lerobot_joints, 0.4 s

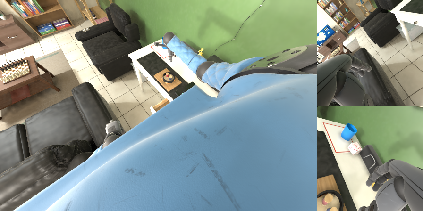R joints 34 32 -16 62 0 -78 59, 547 -536 1053, -10 -6 -99, 50 -87 0, 44, tips 17 17 123, 26 77 124, 6 77 125, -13 40 67. L joints 18 24 -75 121 -13 -93 76, 293 49 1024, 0 0 -100, -100 0 0, 96, tips 17 13 122, 29 -106 123, 6 -107 125, -18 -107 121. Torso joints 633. Camera 65 -39 1616, 35 -26 -90, -60 -80 0
{"right_j1.pos": 34.0, "right_j2.pos": 31.7, "right_j3.pos": -16.1, "right_j4.pos": 62.3, "right_j5.pos": -0.2, "right_j6.pos": -78.0, "right_j7.pos": 59.1, "right_grip.pos": 46, "right_thumb_x.pos": 16.9, "right_thumb_y.pos": 16.8, "right_thumb_z.pos": 123.4, "right_index_x.pos": 26.3, "right_index_y.pos": 77.0, "right_index_z.pos": 124.3, "right_middle_x.pos": 5.6, "right_middle_y.pos": 77.1, "right_middle_z.pos": 124.6, "right_ring_x.pos": -13.1, "right_ring_y.pos": 40.1, "right_ring_z.pos": 66.6, "left_j1.pos": 18.1, "left_j2.pos": 24.2, "left_j3.pos": -75.2, "left_j4.pos": 120.7, "left_j5.pos": -12.6, "left_j6.pos": -92.8, "left_j7.pos": 75.5, "left_grip.pos": 100, "left_thumb_x.pos": 16.9, "left_thumb_y.pos": 12.6, "left_thumb_z.pos": 122.0, "left_index_x.pos": 29.1, "left_index_y.pos": -106.0, "left_index_z.pos": 123.5, "left_middle_x.pos": 5.6, "left_middle_y.pos": -106.9, "left_middle_z.pos": 124.6, "left_ring_x.pos": -18.0, "left_ring_y.pos": -107.0, "left_ring_z.pos": 121.0, "t1.pos": 633.1}

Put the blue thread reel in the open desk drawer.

{"right_j1.pos": 33.5, "right_j2.pos": 30.8, "right_j3.pos": -13.7, "right_j4.pos": 63.4, "right_j5.pos": -1.7, "right_j6.pos": -78.8, "right_j7.pos": 57.6, "right_grip.pos": 46, "right_thumb_x.pos": 17.0, "right_thumb_y.pos": 16.3, "right_thumb_z.pos": 123.1, "right_index_x.pos": 26.0, "right_index_y.pos": 77.2, "right_index_z.pos": 124.3, "right_middle_x.pos": 5.6, "right_middle_y.pos": 77.3, "right_middle_z.pos": 124.6, "right_ring_x.pos": -13.1, "right_ring_y.pos": 40.1, "right_ring_z.pos": 65.9, "left_j1.pos": 13.6, "left_j2.pos": 23.2, "left_j3.pos": -70.2, "left_j4.pos": 121.5, "left_j5.pos": -14.9, "left_j6.pos": -92.1, "left_j7.pos": 70.7, "left_grip.pos": 100, "left_thumb_x.pos": 16.8, "left_thumb_y.pos": 12.6, "left_thumb_z.pos": 122.0, "left_index_x.pos": 29.1, "left_index_y.pos": -105.9, "left_index_z.pos": 123.5, "left_middle_x.pos": 5.6, "left_middle_y.pos": -106.9, "left_middle_z.pos": 124.6, "left_ring_x.pos": -18.0, "left_ring_y.pos": -107.0, "left_ring_z.pos": 121.0, "t1.pos": 615.7}
